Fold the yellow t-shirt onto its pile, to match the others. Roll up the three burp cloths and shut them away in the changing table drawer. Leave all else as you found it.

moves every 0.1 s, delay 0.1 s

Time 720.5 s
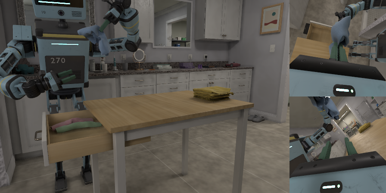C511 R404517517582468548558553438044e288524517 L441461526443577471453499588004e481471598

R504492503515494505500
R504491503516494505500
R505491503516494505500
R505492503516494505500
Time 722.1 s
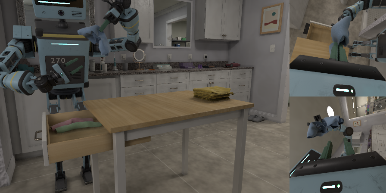C511 R412502523575450544537586535039e296520513 L441461526443577471453499588004e481471598

R505492503515491505500
R505492504515491505500
R504492503514491505500
R504492502514491505500
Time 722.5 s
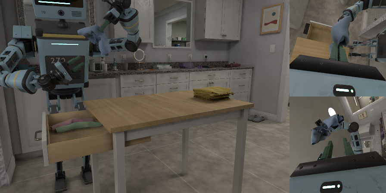C511 R414499524573446542524578558033e299519512 L441461526443577471453499588004e481471598

R504492503514490505500
R505492503514490505503e506494496
R505492503514490505500e506494496
R504492503514490505494e505496497
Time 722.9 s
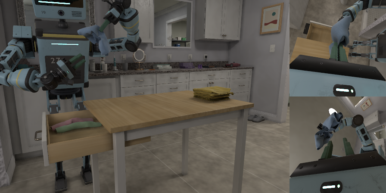C511 R416495525571443541508565576036e301516511 L441462526443577471453499588004e481471598

R504492503514490505500e505497498
R504492503513490504500e505496498
R504493503513490504500
R504493503513491505500
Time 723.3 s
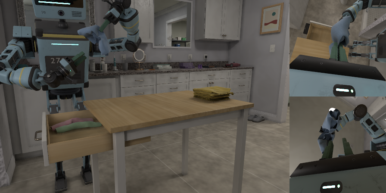C511 R418492527569439540491548588030e304515510 L441461526443577471453499588004e481471598

R504492503512491504500
R504493503511491504500
R503494502511491504500
R503494502510491503503
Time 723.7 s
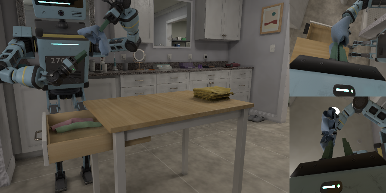C511 R420489528568437538476530592030e306514509 L441461526443577471453499588004e481471598

R503494502510492503500
R503494502510492503495
R503494503509492503500
R503495503509492503500
